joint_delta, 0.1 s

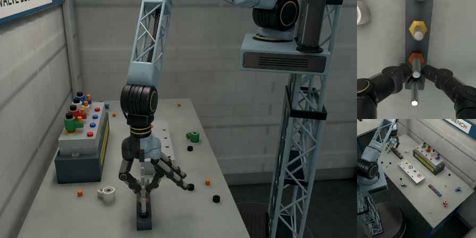R joints -45 65 22 89 -37 35 -112, 414 634 97, 0 0 -100, -94 -34 0, 13, tips 0 -19 176, 30 125 157, 0 17 178, -30 125 157. Torso joints 765. Base. Camera 123 1445 684, 20 -90 -39, -97 -23 1

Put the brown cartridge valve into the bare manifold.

R500500500500500500500495t500499500i500500500m500496500r500500500 B500500500
